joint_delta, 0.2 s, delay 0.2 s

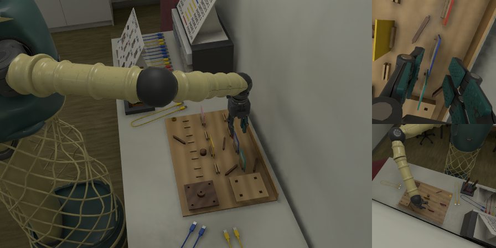R joints 100 39 50 82 -75 -59 -47, 845 -311 963, -1 0 -100, 99 -12 -1, 40. Torso joints 837. Base. Camera 367 -1327 2068, 17 70 -70, 96 -29 -5

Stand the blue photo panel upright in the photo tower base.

R497499497499497508502500 B500500500
